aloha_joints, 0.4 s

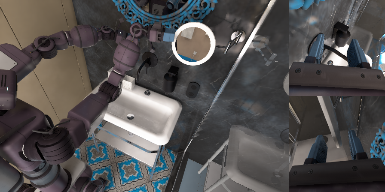R joints 81 8 29 73 -90 -71 26, 699 -425 1513, 22 -98 5, 97 21 -7, 47. L joints 107 17 -99 32 10 31 -73, 823 -146 1351, 43 -88 -20, -90 -44 0, 50. Torso joints 291. Camera -47 -605 1866, 64 25 -72, 43 -90 7
[1.873, 0.296, -1.730, 0.560, 0.171, 0.550, -1.280, 0.53, 1.406, 0.136, 0.506, 1.279, -1.574, -1.247, 0.458, 0.50, 0.291]

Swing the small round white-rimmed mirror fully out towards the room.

[1.873, 0.296, -1.730, 0.559, 0.170, 0.551, -1.280, 0.53, 1.424, 0.217, 0.514, 1.161, -1.619, -1.273, 0.542, 0.45, 0.291]
